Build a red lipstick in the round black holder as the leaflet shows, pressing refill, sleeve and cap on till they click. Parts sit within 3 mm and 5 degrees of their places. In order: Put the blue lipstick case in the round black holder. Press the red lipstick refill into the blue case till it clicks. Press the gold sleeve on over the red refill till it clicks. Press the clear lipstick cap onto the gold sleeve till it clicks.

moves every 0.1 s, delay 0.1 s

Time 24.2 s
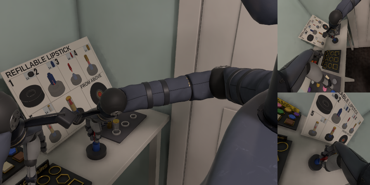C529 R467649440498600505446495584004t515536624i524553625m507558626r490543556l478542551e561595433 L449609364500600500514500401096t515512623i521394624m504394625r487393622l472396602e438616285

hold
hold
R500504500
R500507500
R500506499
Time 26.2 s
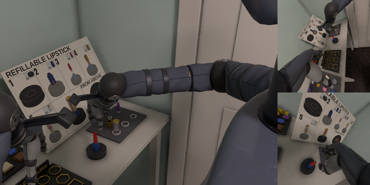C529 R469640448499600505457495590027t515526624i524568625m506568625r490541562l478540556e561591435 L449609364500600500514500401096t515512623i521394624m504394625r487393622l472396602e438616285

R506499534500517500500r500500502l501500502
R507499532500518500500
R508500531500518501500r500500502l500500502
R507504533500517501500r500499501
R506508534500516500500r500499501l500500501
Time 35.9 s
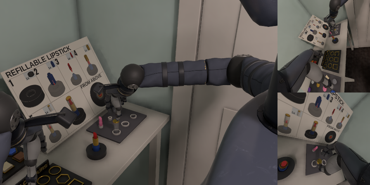C529 R481644467498600505452495588031t515523624i524570625m506570625r490541565l479539560e574588437 L449609365500600500514500401096t515512623i521394624m504394625r487393622l472396602e438616285

hold
hold
hold
hold
R500506499
R500512498500500499500
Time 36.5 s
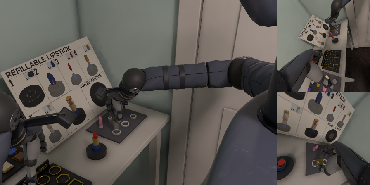C529 R481647467498600504452495587031t515523624i524570625m506570625r490540566l479539560e575589437 L449609365500600500514500401096t515512623i521394624m504394625r487393622l472396602e438616285

R500514498
R500511499
R500506499
hold
hold
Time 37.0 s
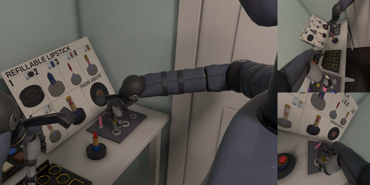C529 R481652467498600504452495587031t515523624i524570625m506570625r490540566l479539560e574591436 L449609365500600500514500401096t515512623i521394624m504394625r487393622l472396602e438616285

hold
R501500501t500508500i500493500m500492500
R501501501t500511500i500489500m500489500
Rt500506500i500495500m500495500
R500500500t500504499m500498499l500500499
Rt501510497i499498499m499496498r500500497l500500497
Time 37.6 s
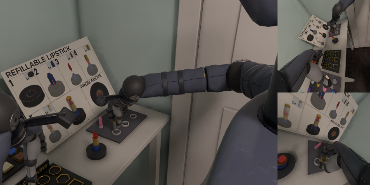C529 R482652467498600504452495587018t515530625i524563625m507563626r490540566l479539560e574592436 L449609365500600500514500401096t515512623i521394624m504394625r487393622l472396602e438616285

Rt501516495i499494498m499493497l501500497
R500499500i499493498r500500497
R500495500i499492497m500491496r500500497l501501498
R501488500t500511497i499493498m500492497l501501498
R500477499t500509498i499495499m500493498r500500497l500500498
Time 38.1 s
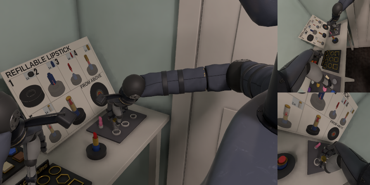C529 R482651467498600504452495587015t515532624i524562625m506563625r490540561l479540556e574591436 L449609365500600500514500401096t515512623i521394624m504394625r487393622l472396602e438616285

R500468498r500501497l500500498
R500465499t500510497i499496499m500494498l500500498
R501468501r500501498l500501498
R500481500
R500494500r500501498l500501498
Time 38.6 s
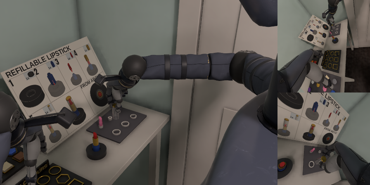C529 R482635467498600505452495587015t515531624i524562625m506562625r490541558l479541552e576585438 L449609364500600500514500401096t515512623i521394624m504394625r487393622l472396602e438616285

hold
hold
R495489490500499500500r499502499l500501500
R489479479500497500500
R481482469499494500500
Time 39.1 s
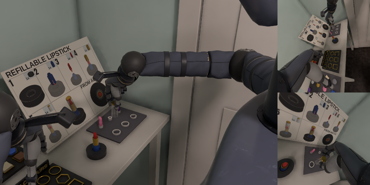C529 R480631464498600504451495587015t515531624i524562625m506562625r490543556l478542551e575584438 L449609365500600500514500401096t515512623i521394624m504394625r487393622l472396602e438616285

R476492462499492499500
R476499461499491498500
R478503463499491499500
R483506472500494500500
R489508482500497500500
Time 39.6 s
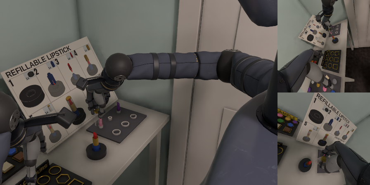C529 R468629444499600503438497579015t515532624i524562625m506562625r489543556l478542551e565584437 L449609365500600500514500401096t515512623i521394624m504394625r487393622l472396602e438616285

R495505491
R499502498
hold
hold
R500506499
R500513499
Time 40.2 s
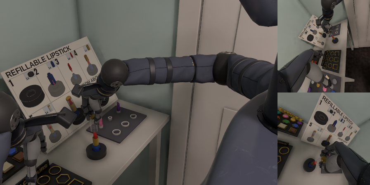C529 R466631441499600503437497578015t515532624i524562625m506562625r489543556l478542551e562586437 L449609365500600500514500401096t515512623i521394624m504394625r487393622l472396602e438616285

R500515499
R501512500
R501509500
R501506500
R500504500
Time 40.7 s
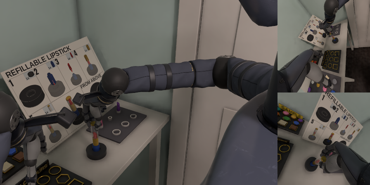C529 R466637441499600503437497578015t515532624i524562625m506562625r489543556l478542551e563589436 L449609365500600500514500401096t515512623i521394624m504394625r487393622l472396602e438616285

R501504500
hold
hold
hold
R499504500t500516495i499493498m500492496
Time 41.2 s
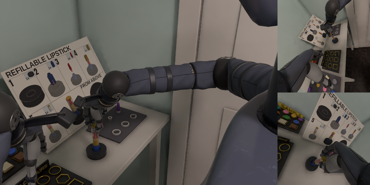C529 R467639441499600503437497578015t515532624i524562625m506562625r489543556l478542551e563589436 L449609365500600500514500401096t515512623i521394624m504394625r487393622l472396602e438616285

R499509500t500518494m500491496
R500511499t500519494i498491498m500490496
R500509499
R500507500i498492497
R500507500m499489496
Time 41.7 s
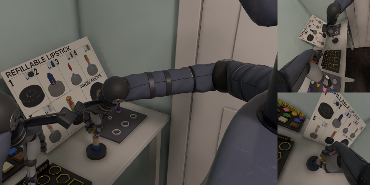C529 R466643441499600503437497578015t514532624i524561625m506563625r489543556l478542551e563591435 L449609365500600500514500401096t515512623i521394624m504394625r487393622l472396602e438616285

R500509500
R500510500
R501510500t503521492i499491497m500488495
R501507500t503524491i499490497m500487494
R501500500t504527489i498489496m500485493
